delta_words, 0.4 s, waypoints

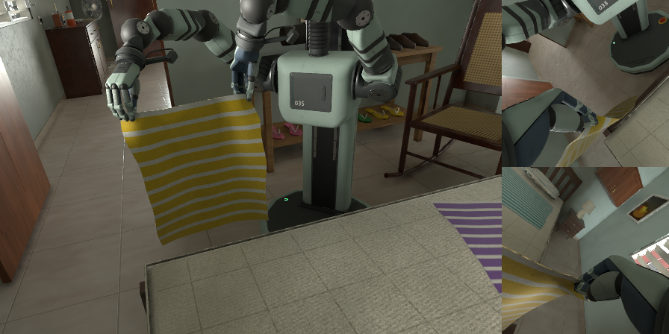R -282 242 733, -3 98 -20, -18 -20 -96, 0, tips 13 36 104, 18 41 105, 4 39 105, -10 39 102. L -25 241 818, -7 92 -38, 35 -33 -88, 0, tips 15 -35 105, 18 -42 106, 4 -39 104, -10 -36 101. Camera 636, -3 47 88, 100 7 0

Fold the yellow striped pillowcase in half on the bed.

R right 20 down 40 near 50 tipnear 10 tipleft 2t506537475i495475485m502488493r501495497 L right 20 down 40 near 50 tipnear 8 tipright 4t504459472i497525485m501510494r501503498
